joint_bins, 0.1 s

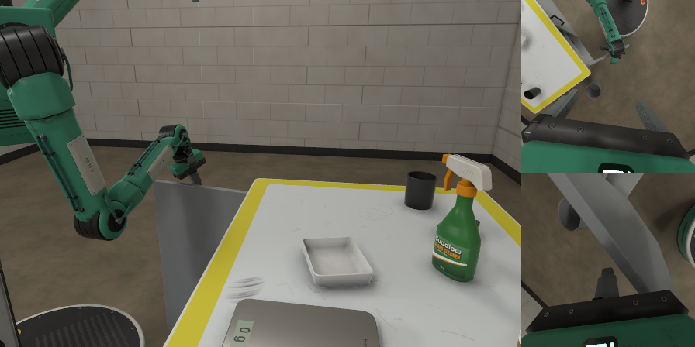R joints 12 -2 -33 103 -7 -94 -63, 539 -22 296, 40 3 -92, -91 -8 -40, 0. L joints 137 -1 -111 57 140 -100 54, 575 -61 900, 0 0 -100, 0 100 0, 110. Torso joints 636. Camera 1 -1155 763, 55 77 -32, 82 -58 0

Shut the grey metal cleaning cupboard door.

128 128 128 127 128 129 128 0 128 128 128 128 128 128 128 255 128
